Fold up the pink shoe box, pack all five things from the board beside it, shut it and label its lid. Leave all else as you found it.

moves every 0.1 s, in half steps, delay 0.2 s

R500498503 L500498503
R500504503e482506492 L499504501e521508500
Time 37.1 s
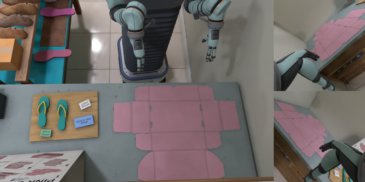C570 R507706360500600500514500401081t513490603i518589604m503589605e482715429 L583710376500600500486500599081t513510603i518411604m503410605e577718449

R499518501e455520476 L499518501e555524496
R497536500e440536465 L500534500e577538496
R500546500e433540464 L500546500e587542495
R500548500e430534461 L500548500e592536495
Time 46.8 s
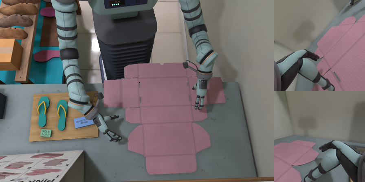C570 R486730291577564502514487402081t513489603i518588605m503589605e423729380 L573730326500599487496513599081t513510603i517412605m503411606e582728419

B454495501
B457496500
B469497500
B486498500
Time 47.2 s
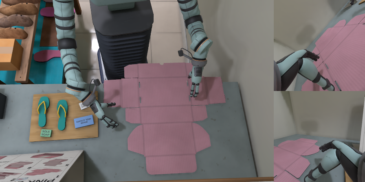C570 R481729308577564502515486402081t513489603i518588605m503589605e419729394 L568729343501599485496515599081t513510603i517412605m503411606e577728433

hold
hold
hold
hold
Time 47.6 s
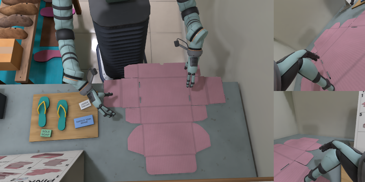C570 R478729315577564502514486402081t513489603i518588605m503589605e417729401 L565729350501599486496514599081t513510603i517412605m503411606e575728440

hold
hold
hold
hold
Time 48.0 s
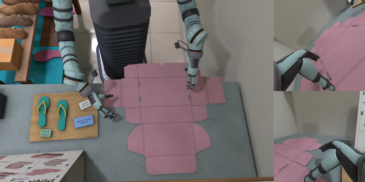C570 R478729315577564502514486402081t513489603i518588605m503589605e416729402 L565729350501599486496514599081t513510603i517412605m503411606e575728440

hold
hold
Re469490490
Re438476478
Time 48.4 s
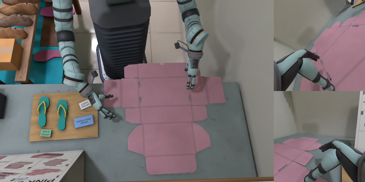C570 R479730314577564502514486402081t513489603i518588605m503589605e416729401 L565730349501599486496514599081t513510603i517412605m503411606e575728440

Re428464473
Re431458471
R499496501e435452469
Re449456473
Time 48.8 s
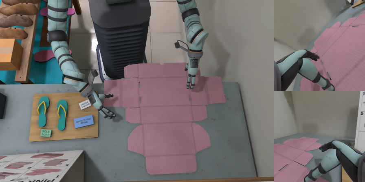C570 R479730314577564502514486402081t513489603i518588605m503589605e406725398 L565729350501599486496514599081t513510603i517412605m503411606e575728440

hold
hold
hold
R503500506496490522500 L527504482506498500500
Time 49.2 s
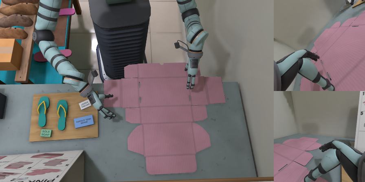C570 R478730314577564502514486402081t513489603i518588605m503589605e395717393 L565729350501599486496514599081t513510603i517412605m503411606e575728440

R508502509493480544500 L550510460511494501500
R511504509494476551500 L558512454513494502500
R509506510493476552500 L561510454514494501500
R509504513493476552500 L561508454513494499500
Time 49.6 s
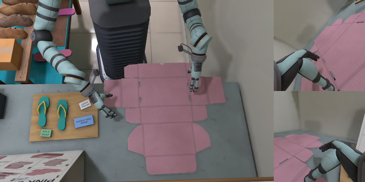C570 R479731315565576505524486404081t513489603i518588605m503589605e395713389 L571731345500600490494510599081t513510603i517412605m503411606e577725436

R508504515493476552500 L558508454511494501500
R508506515493476549500 L556512455511494501500
R509508513493478544500 L552514459510494499500
R508512509494482538500 L534520472507496499500
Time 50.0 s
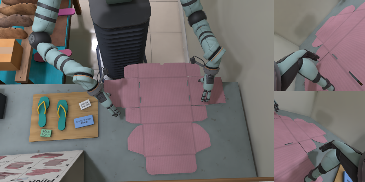C570 R480734318525596509547496412081t513489603i518588605m503589605e400702378 L585734334499600502490498599081t513510603i517412605m503411606e581715423

R505514506495486531500 L516524488
R503520506498492518500 L504520502
R501522504500498508500 L499514511
R498516510 L498506518
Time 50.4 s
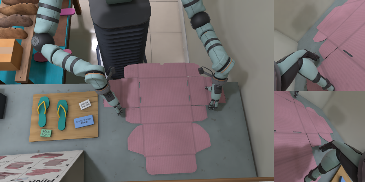C570 R481738319498600506557506418081t513489603i518588605m503589605e405700375 L592740328499600507488493599081t513510603i517412605m503411606e581712419

R498508518 L499504523
R499502523 L500502521503502500500
R499500525 L499502520m500505501
R499500525m501497501 L498502518501502501500
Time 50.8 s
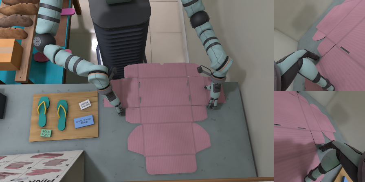C570 R480741322496600505557507418081t513489603i518588605m503592604e405701376 L592741332499600506488494599081t513510603i517412605m503406605e581714423

R499500523501502499500 L499500517m501507501
R499498523m501496502 L500492508i501499500
R497496521503502500500 L499484499m501506501
R498488510m501496501 L488476492499502499500m500501500
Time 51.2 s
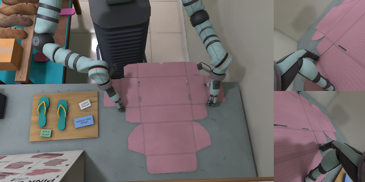C570 R480741326496600505557506418081t513489603i518588605m503592604e403702377 L592741335499600505489495599081t513510603i517412604m503408605e582716425

R500480494501502499500 L475472490493504498500m499498500
R500476473502506485500m500499500 L453468486486504499500
R502476458504512472500m499502500 L435466481480506499500m500498500
R502480445505518461500 L426466477477508499500
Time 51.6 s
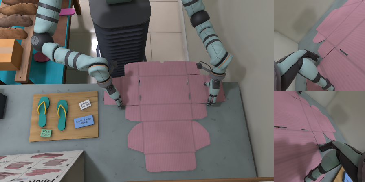C570 R480739327497600506556507417081t513489603i518588605m504588606e402702377 L589737333500600504491496599081t513510603i518411604m504413605e582715424

R504484435506520452500 L431468476479508500500
R505484431506522449500 L457478485486504499500
R504484432506524449500m500500499 L486490496494502500500
R505482434506524449500
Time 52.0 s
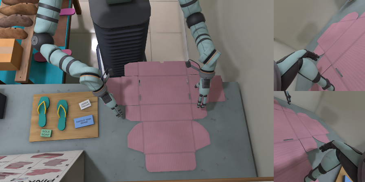C570 R482735315525596510546497411081t513489603i518588605m503589606e403703378 L575730327501599488496512599081t513510603i518411604m504411606e577718423

R505482434506522449500 L501498504
R505482434504522451500
R504484438504522453500
R501490462502516469500
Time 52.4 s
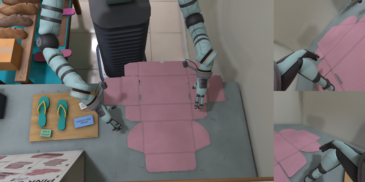C570 R485731298564576508525488404081t513489603i518588605m503589605e410706378 L573729326501599486497514599081t513510603i518411604m504411606e576718423

hold
hold
hold
hold
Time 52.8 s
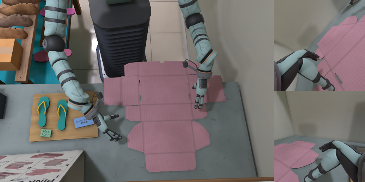C570 R486729291577563503514487402081t513489603i518588605m503589605e413707377 L573729326501599486497514599081t513510603i518411604m504411606e576718423

hold
R501496504
L501496504
L501496504
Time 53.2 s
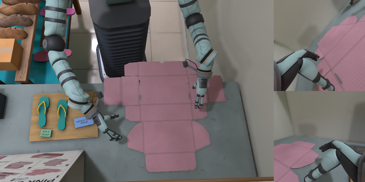C570 R486729291577563502514486402081t513489603i518588605m503589605e413707378 L573729326501599486497514599081t513510603i518411604m504411606e576718423

hold
hold
R500506518t500505501i500494500m500493500 L466508528504500502500t500495501i499505501m500505500
R502518533t500511501i500488500m500488500 L432518556508498500500t500489501i499511501m500511500e466536525
R499520538t500512501i500488500m500487500 L418520568511498501500t500488501i500514501m500511500
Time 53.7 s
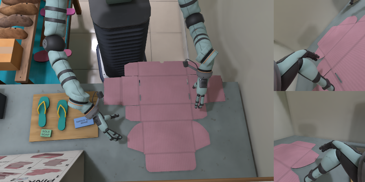C570 R486729291577563502514486402081t513489603i518588605m503589605e413707378 L573729327501599486497514599081t513510603i518411604m504411606e576718423

R499518538500498500500t500513500i500489500m500487500 L417520569511500501500t500487500i500512500m500511500
R499520538t500510500m500495500 L420522569511500501500t500497500i500499500m499500500
R498520534500498500500t500505500i500495500m500495500 L428520564511498501500t500491500i500504500m500504499
R500512521t500503500m500499500 L455512540t500497500i500502500m500502500
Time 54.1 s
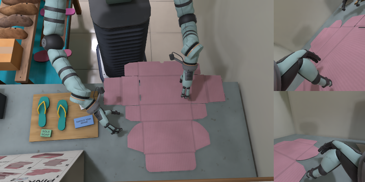C570 R486733298577564502514486402060t513502605i518575605m503575605e409712382 L557734340500600492495508600061t513498605i518425606m504423606e569726430

Rt500508500i500494500m500496500 L484502515504500502500t500496500i500503500m500505500
Rt500501500i500499500m500499500 Li500503500m500505500
Ri500501500m500499500 Lt500490500i500506500m500503500
L500500503t500499500i500501500m500502500
